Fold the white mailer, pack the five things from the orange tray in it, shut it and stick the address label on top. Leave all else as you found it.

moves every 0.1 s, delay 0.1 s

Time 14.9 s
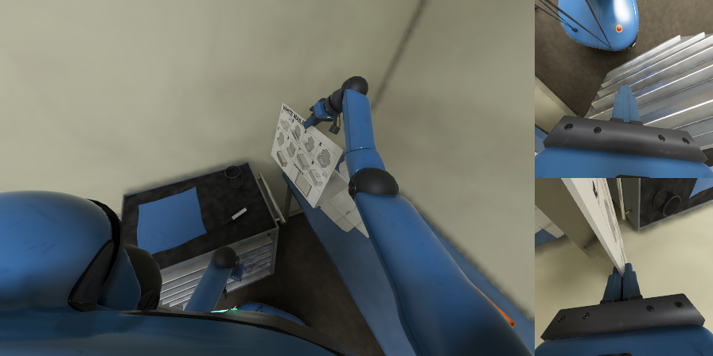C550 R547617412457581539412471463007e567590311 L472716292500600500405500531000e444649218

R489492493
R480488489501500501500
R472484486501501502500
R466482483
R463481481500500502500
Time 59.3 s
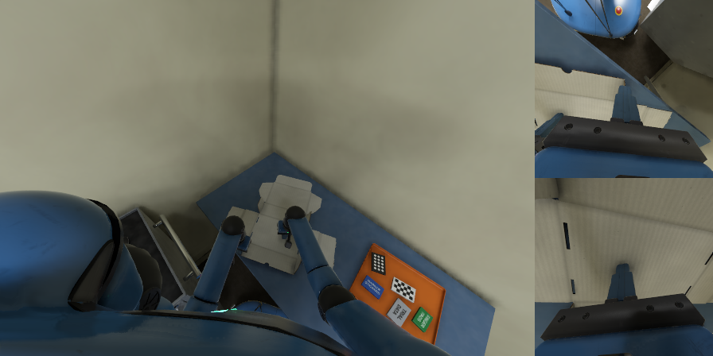C550 R527726340488599505401488498000e552651262 L477709318500600500405500532000e453658242

L509492528
L509496530
L510500531
L509504530
L508507528
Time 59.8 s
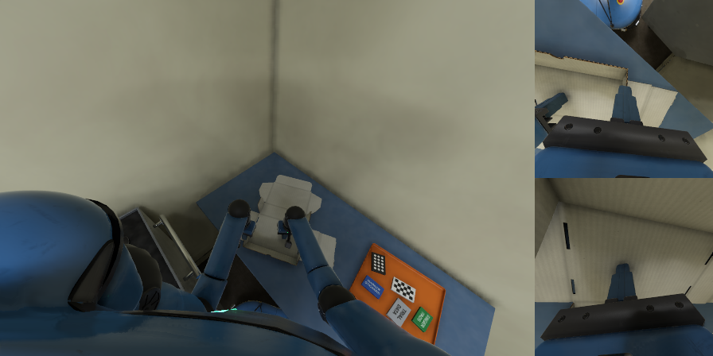C550 R527726340488599505401488498000e552651262 L482705332500600500405500532000e458659256

L508509525
L509509523
L509509520
L505506513
L502502505
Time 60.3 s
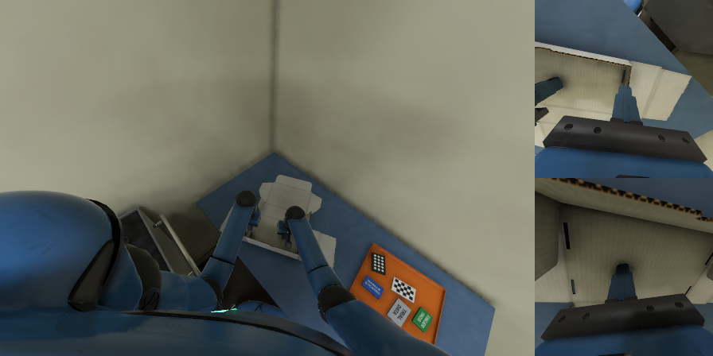C550 R527726340488599505401488498000e552651262 L486709343500600500405500533000e462658268

hold
hold
L500502502
R501513497 L500498506501500499500
R502513498 L501490514504500498500
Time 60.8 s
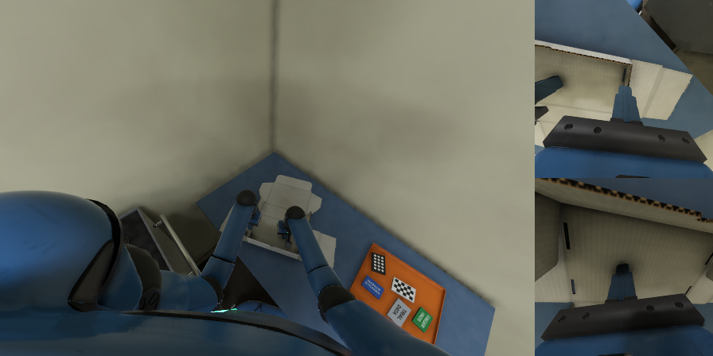C550 R527726340488599505401488498000e552651262 L486708343500600500405500533000e462658269

L505485525507500498500
L509487537509500497500
L512492545510500496500
L515497548511500496500
L517500549511501497500
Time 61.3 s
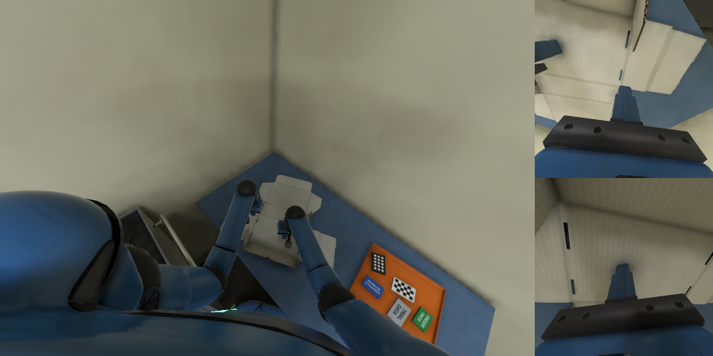C550 R527726340488599504401488498000e552650262 L491702361506599516405500532000e464657276

L517500550511501497500
L517502549511500496500
L516505548510500496500
L514511543508500497500
L512518534505500498500
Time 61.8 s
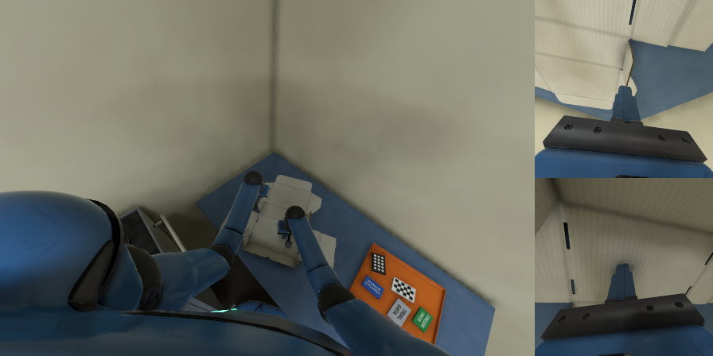C550 R527726340488599504401488498000e552650262 L500703387512593535406500533000e469652290

L508523522503500499500
L503523509
L499517498
L496507490
L495497487498500501500
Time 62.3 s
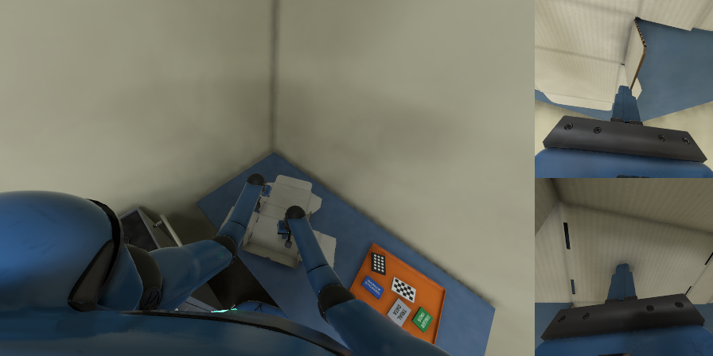C550 R527726340488599504401488498000e552650262 L502713393513591538406500533000e471649296

L495491485496500501500
L495489483495500502500
L493492479493500503500
L492495476490500503500
L491499472489500503500
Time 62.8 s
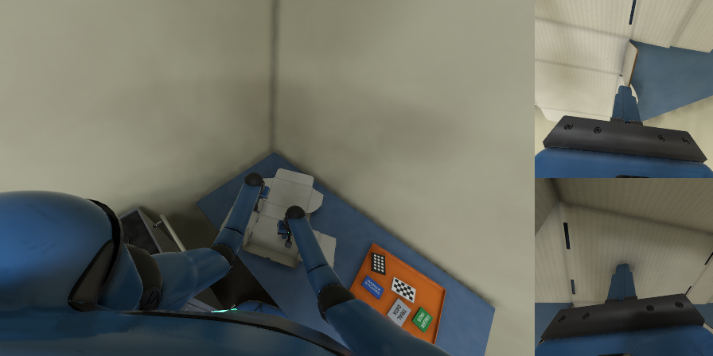C550 R527726340488599504401488498000e552650262 L499705384511594532406499533000e469652290

L490503469488500504500
L489507469488500504500
L489510471489500504500
L490513474490500503500
L492513477493500502500
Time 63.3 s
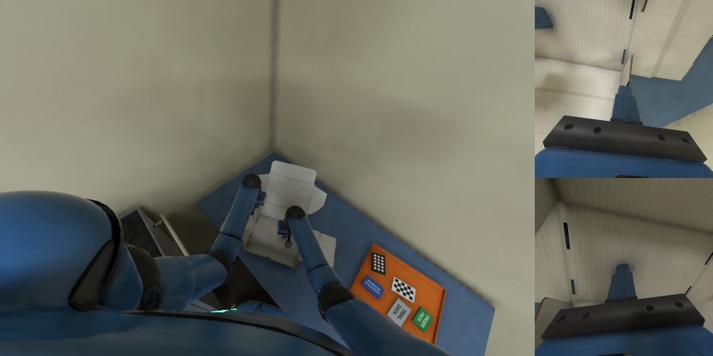C550 R527726340488599504401488498000e552650263 L493704369505599515406499533000e467654286

L493513479496500501500
L495512483
L497513489
L498513493
L499514495498500500500
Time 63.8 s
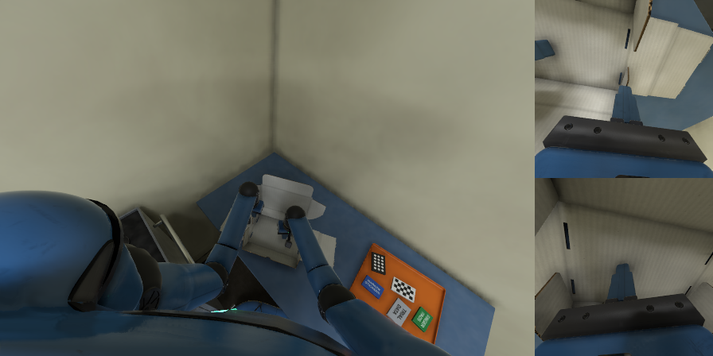C550 R527726341488599505401488498000e552650263 L490709360504599511406500533000e465656279

L499513498
L500511501
hold
hold
R502505498 L500511500
R502496497499499499514 L499512499
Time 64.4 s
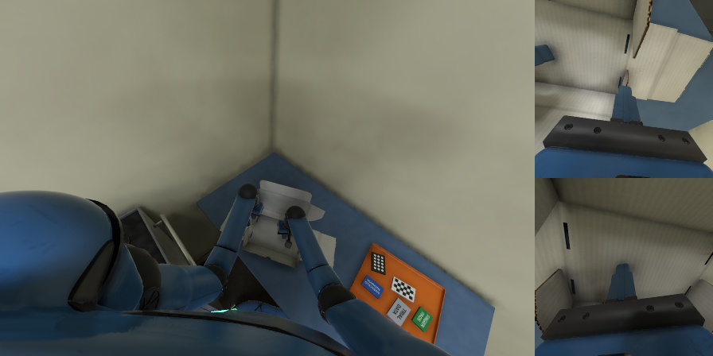C550 R527726341488599505401488498000e552650263 L490710358504599511406500533000e464657277

R503487496500495499509
R504480496501491499518
R505481493500487499500
R505482493500484498529
R506483493500483498500 L500512499498500501500
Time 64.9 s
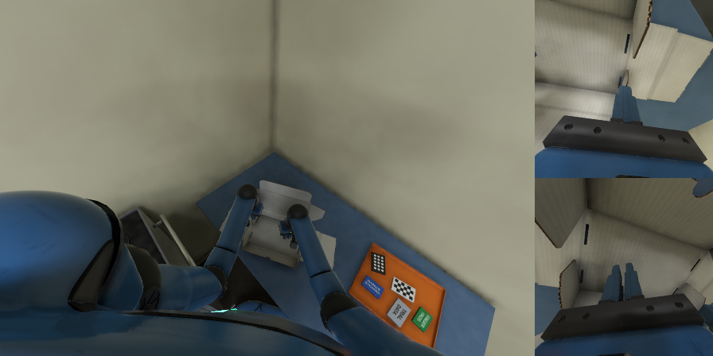C550 R529717336489599504402490481017e553652258 L489710358504599511406500533000e464657276

R505484493500483498515
R505484493500483498500
R505484492500483498511
R505483492500483498500
R505483493499483498511
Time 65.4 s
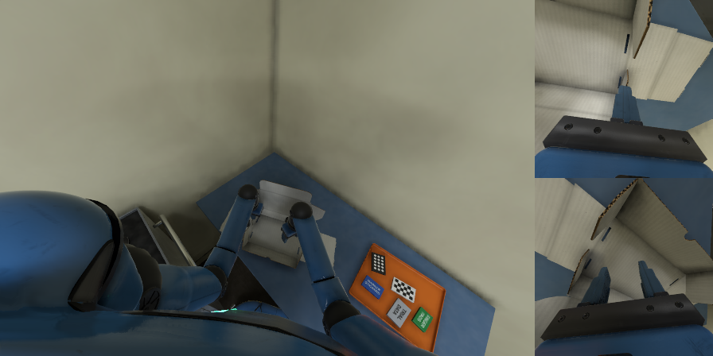C550 R532707331492600502414494450051e554654253 L489710358503599511406499533000e464657276

R505484493499484498500
R506484493500484498504
R507488491500483498500
R508493489500483498500
R510497488500483498500
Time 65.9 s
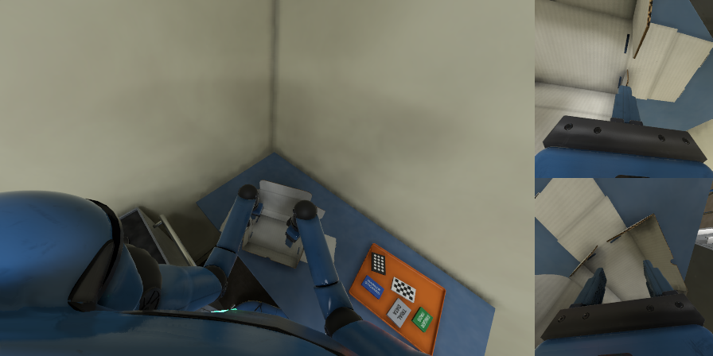C550 R535698326496600500434497425066e555655250 L489710358503599511406500533000e464657276

R511500487500483498500
R511501486500484499500
R511501487500484499500
R509506489500486498500
R506512491500490498500
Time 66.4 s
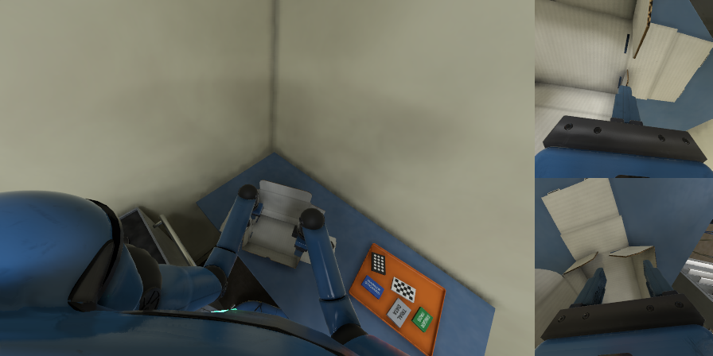C550 R541698317498600500461500408066e557657242 L489710358503599511406499533000e464657276

R503516495500495499500
R501518499
R502513509
R505507518
R507502523
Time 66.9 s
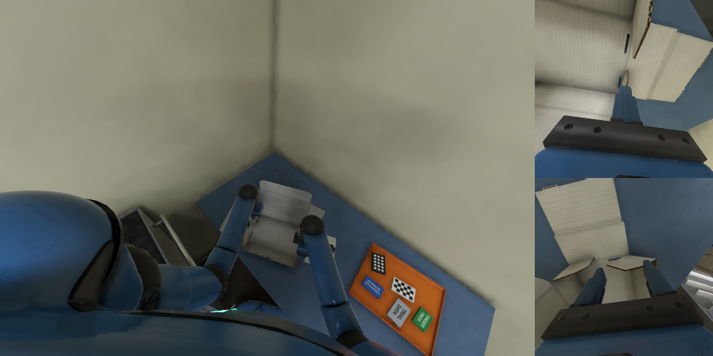C550 R543705317500600501468500405066e558658238 L489710358503599511406499533000e464657276

R508502524500500500503
R508504524
R508505523500500500500
R506506520
R504507516500500500494
